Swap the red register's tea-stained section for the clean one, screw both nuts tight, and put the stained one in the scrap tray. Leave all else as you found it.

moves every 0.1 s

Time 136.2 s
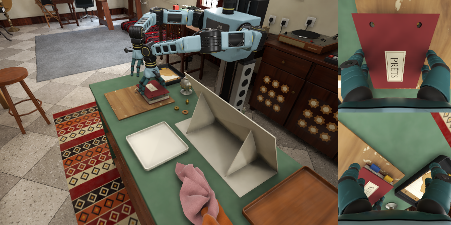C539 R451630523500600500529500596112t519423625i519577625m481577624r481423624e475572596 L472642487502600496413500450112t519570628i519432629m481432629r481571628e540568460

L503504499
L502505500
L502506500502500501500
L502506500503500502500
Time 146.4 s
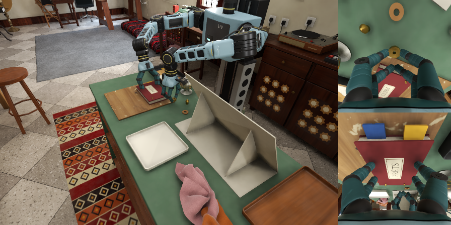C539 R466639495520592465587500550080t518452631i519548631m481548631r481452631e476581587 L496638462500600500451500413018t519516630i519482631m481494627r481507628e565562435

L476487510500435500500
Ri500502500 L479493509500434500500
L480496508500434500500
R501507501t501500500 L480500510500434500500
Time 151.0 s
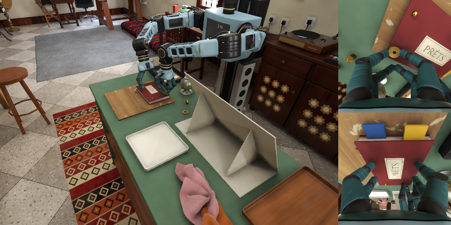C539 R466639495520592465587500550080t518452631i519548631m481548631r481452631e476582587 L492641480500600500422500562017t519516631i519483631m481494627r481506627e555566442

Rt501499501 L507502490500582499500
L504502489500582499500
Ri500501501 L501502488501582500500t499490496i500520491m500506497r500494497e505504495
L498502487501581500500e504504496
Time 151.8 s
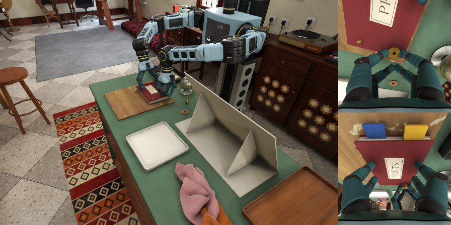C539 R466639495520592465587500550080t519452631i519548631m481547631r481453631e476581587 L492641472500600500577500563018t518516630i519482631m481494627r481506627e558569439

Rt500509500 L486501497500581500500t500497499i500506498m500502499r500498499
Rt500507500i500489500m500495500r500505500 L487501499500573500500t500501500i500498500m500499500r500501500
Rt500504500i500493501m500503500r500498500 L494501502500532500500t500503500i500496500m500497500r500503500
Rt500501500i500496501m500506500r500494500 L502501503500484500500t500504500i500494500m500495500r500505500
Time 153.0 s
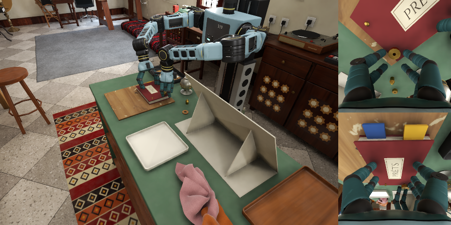C539 R466639495520592465587501550074t518455631i519545631m481546631r481455632e476581587 L493641476500600500510500599034t518525631i519475631m481476631r481524631e557568439

L498502513500419500500e491495508
Rr500499500 L496502512500419500500e490495509
L493501511500419500500r500501500e489496510
L491500509500419500500e490495510
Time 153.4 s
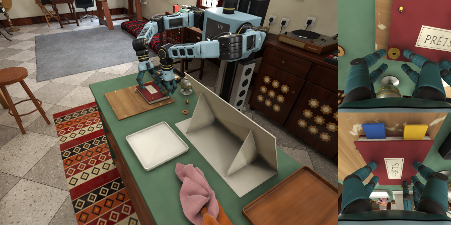C539 R466639495520592465587500550074t518455631i519545631m481546631r481454632e476581587 L492641480500600500429500571034t518525631i519475631m481476631r481524631e555567442

L489500506500419500500e489495511
L487500503500419500500e491495510
Ri500502501 L487501500500419500500e492496509
L487501497500419500500e493497508
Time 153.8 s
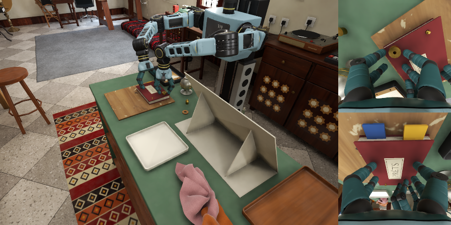C539 R466639495520592465587500550074t518455631i519545631m481546631r481454632e476581587 L488641481500600500401500489034t518525631i519475631m481476631r481525631e552565445

Rm500501500 L489501494500419500500e494496507
L490501491500419500500
L493501490500419501500
L495502489500420500500
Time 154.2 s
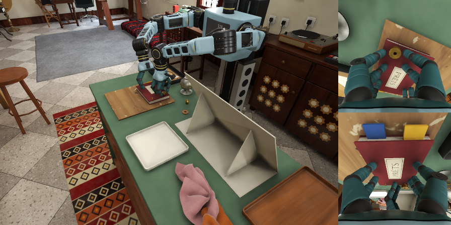C539 R466639495520592465587500550074t518455631i519545631m481546632r481454632e476581587 L484641479500600500446500416034t518525631i519475631m481476631r481525631e550564447

L498501488500420500500
L499501488500419500500t500495500i500506500m500504500r500495500
L503501488500419500500t500491500i500510500r500490500e502490500
L505502489500423500500t500496500i500505500m500504500r500494500
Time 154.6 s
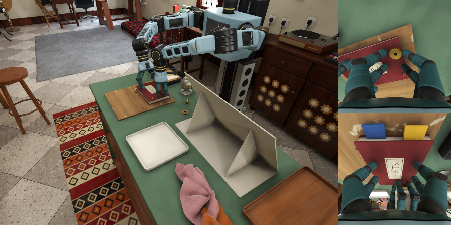C539 R466639495520592465587500550074t518455631i519545631m481547632r481454632e476581587 L484641475500600500531500405026t518521631i519479631m481478631r481521631e551562446

L505501493500444500500i500505500m500504500r500496500
L503501497500468500500t500502500i500501500m500504500r500497500
Lm500504500
Lt500498500i500503499m500502500
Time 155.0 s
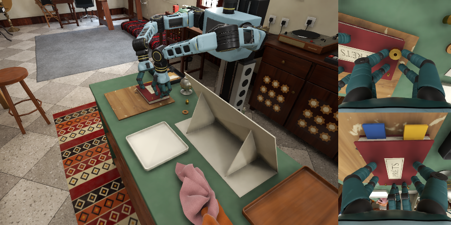C539 R466639495520592465587500550074t518455631i519545631m481547632r481454632e476581587 L485641473500600500572500431023t518521631i519482631m481483631r481516631e552560446

Lt500492498i500511496m500508497r500492497
Lt500487496i500518493m500515494r500485494
L500501500500504500500t500485494i500523490m500520491r500480490
L498501502500524500500t500483493i500525488m500518491r500482490
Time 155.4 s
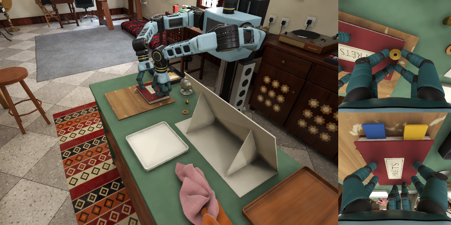C539 R466639495520592465587500550074t518455631i519545631m481547632r481454632e476581587 L485641473500600500572500431018t518518630i519484630m481493627r481506627e552560446

L496500505500548500500i500526487
L495500508500567500500t500483493i500527486m500514492r500486492
L496500510500576500500
L498500511500580500500
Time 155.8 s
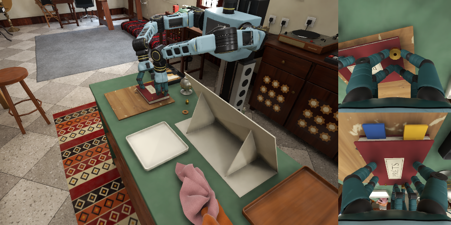C539 R466639495520592465587500550074t518455631i519545631m481547632r481454632e476581587 L484641476500600500520500402017t518517630i519484630m481494627r481505626e551563446

L501500512500581500500
L504500512500581500500
L507500511500581500500
L508500510500581500500e503501497
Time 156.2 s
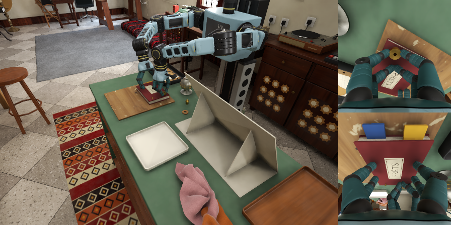C539 R466639495520592465587500550074t518455631i519545631m481547632r481454632e476581587 L485641479500600500437500423017t518517630i519484631m481494627r481505626e551565446

L510500508500581500500e504500496
L511500505500581500500e506501494
L512500502500581500500e508502492
L512500499500581500500e509502491
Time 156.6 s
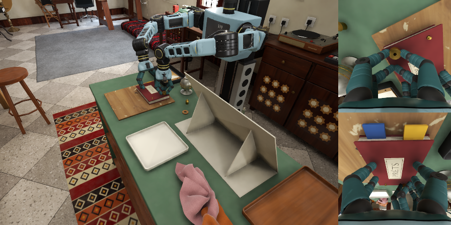C539 R466639495520592465587500550074t518455631i519545631m481547632r481454632e476581587 L489641481500600500400500501017t518517630i519484631m481494627r481505626e552566444

L512500496500581500500e509502491
L511500494500581500500
L510500492500581500500
L508500490500582500500
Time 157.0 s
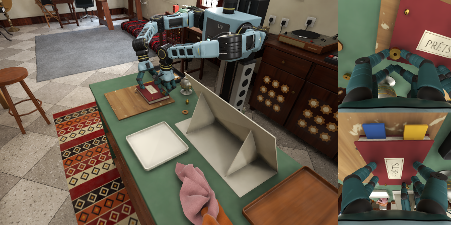C539 R466639495520592465587500550074t518455631i519545631m481547632r481454632e476581587 L492641479500600500437500578017t518517630i519484630m481494627r481505626e555567441

L506500489500582500500
L503500488500581500500
L500500488500581500500e505501496
L497500489500581500500
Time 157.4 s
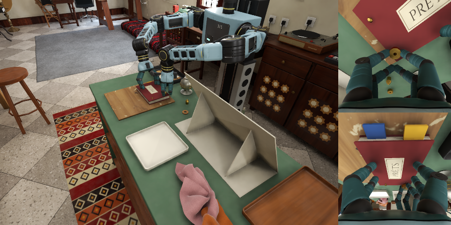C539 R466639495520592465587500550074t518455631i519546631m481547632r481454632e476581587 L493641475500600500522500598017t518517630i519484631m481494627r481505626e558569439

L495500490500581500500
L492500492500581500500
L490499494500581500500t500487496i500521491m500511495r500489495
L488499496500581500500t500496499i500508498m500504499r500496499
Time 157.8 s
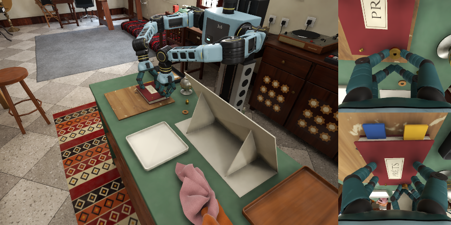C539 R466639495520592465587500550074t518455631i519546631m481547632r481454632e476581587 L490641472500600500589500545017t518517630i519484631m481494627r481505626e558570439

L489500498500573500500t500501500i500499500m500499500r500501500
L494500499500532500500t500503500i500497500m500497500r500503500
L502500500500484500500t500505500i500495500m500495500r500505500e501495500
L508501501500447500500t500507500i500494499m500488502r500512502
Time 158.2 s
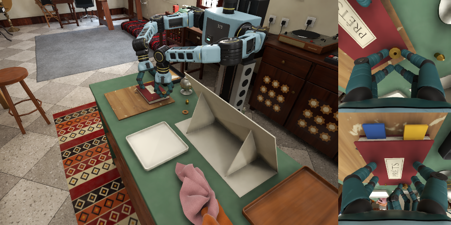C539 R466639495520592465587500550074t518455631i519545631m481547632r481454632e476581587 L488641471500600500600500499024t519521631i519481631m481491627r481508627e556571440

L511502503500429500500t500506500i500495500m500487503r500514503
L511502506500422500500t500502500m500488503r500513503
L510501508500420500500
L509501510500419500500m500495501r500505501
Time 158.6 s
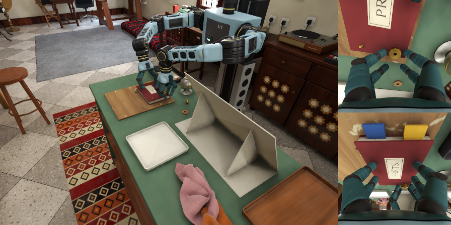C539 R466639495520592465587500550074t518455631i519545631m481547632r481454632e476582587 L491641473500600500570500572033t519525631i519476631m481478630r481521630e558569439

L507501511500419500500r500503501e498494502
L504501512500419500500e496493504
L501501513500419500500e495493505
L498501513500419500500e493493507
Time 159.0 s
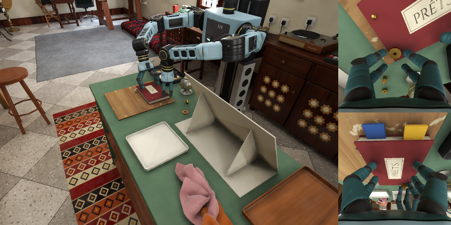C539 R466639495520592465587500550074t518455631i519545631m481547632r481454632e476582587 L493641476500600500488500599033t519525631i519476631m481476631r481524631e557568440

L495501512500419500500
L492501510500419500500
L490501509500419500500
L489501506500419500500
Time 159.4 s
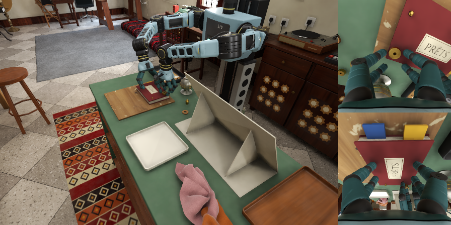C539 R466639495520592465587500550074t518455631i519545631m481547632r481454632e476582587 L491641480500600500415500553033t519525631i519476631m481476631r481524631e554566442

L489501504500419500500
L488501500500419500500e492495509
L488501497500419500500e492494509
L488501493500419501500
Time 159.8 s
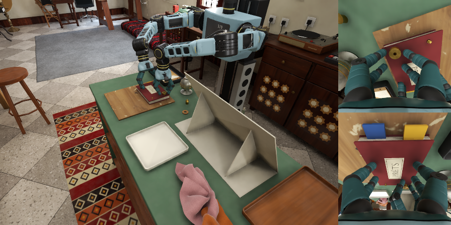C539 R466639495520592465587500550074t518455631i519545631m481547632r481454632e476581587 L487641481500600500406500467033t519525631i519476631m481476631r481524631e551565445

L490501492500419500500
L492501490500419500500
L495501489500419500500
L497501488500420500500
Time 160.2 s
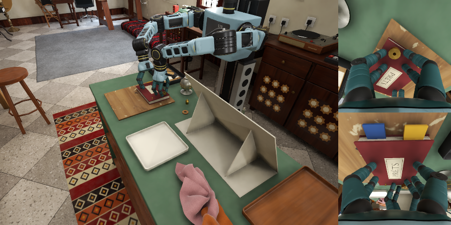C539 R466639495520592465587500550074t518455631i519545631m481547632r481454632e476581587 L484641478500600500466500406033t519525631i519476631m481476631r481524631e550564446

L500500488500420500500t500495500i500505500m500505500r500495500
L502500488500419500500t500490500m500509500e504490499
L505500488500423500500t500493501i500505500m500506501r500495500e504488499
L504500491500444500500t500496500i500505500m500504500r500495500e504490499
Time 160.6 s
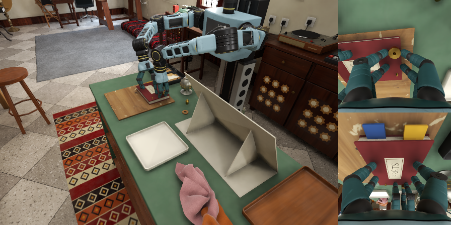C539 R466639495520592465587500550075t518455631i519545631m481547632r481454632e476581587 L484641474500600500551500414023t518518631i519480631m481482631r481520631e552562446

L503500495500468500500t500502500i500501500m500503500r500495500e501495500
Lt500495498i500507498m500506498r500494498
Lt500488496i500516494m500516494r500486494
Lt500482493i500526488m500523489r500478489
